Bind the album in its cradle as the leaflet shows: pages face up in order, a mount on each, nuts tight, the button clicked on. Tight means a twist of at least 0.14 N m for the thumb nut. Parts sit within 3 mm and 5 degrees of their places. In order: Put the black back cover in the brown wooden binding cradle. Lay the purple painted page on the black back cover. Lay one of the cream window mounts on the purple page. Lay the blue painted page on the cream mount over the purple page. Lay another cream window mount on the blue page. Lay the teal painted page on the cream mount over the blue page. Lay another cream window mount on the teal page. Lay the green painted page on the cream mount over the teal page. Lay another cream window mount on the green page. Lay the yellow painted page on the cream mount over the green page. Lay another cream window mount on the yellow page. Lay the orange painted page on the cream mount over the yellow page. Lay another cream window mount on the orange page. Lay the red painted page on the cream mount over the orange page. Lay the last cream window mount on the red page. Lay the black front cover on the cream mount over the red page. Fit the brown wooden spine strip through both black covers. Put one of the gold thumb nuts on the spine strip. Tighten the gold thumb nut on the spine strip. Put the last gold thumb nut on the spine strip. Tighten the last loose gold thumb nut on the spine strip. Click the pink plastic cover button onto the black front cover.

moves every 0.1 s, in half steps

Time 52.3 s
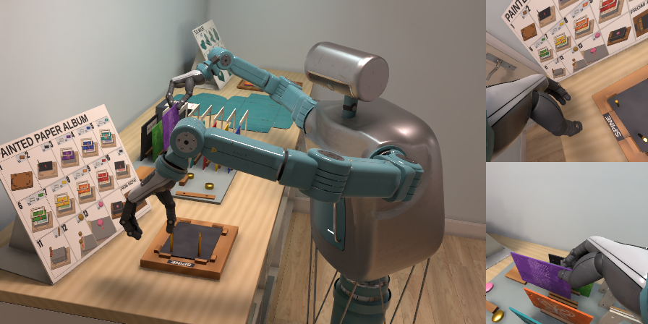C521 R456632717490577436401500517000t517541622i522553623m507553624e544628772 L464648534520598500598480502050t515486624i521421625m504421625e548610533

R492452438
R494458442498500496500
R496464443497500493500
R497472446497500490500
R500480448498500489500
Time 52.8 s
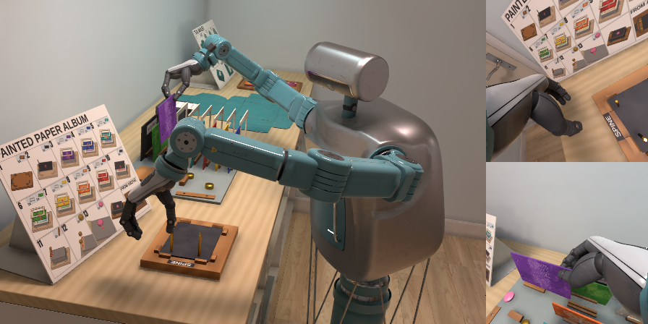C521 R455622701493576435402505517000t517541622i522553623m507553624e531623767 L464648534520598500598480502050t515486624i521421625m504421625e548610533

R503486451497500483500
R505492452497500480500
R508500454496500478500e465480477
R510506458496500475500
R512510459495500472500
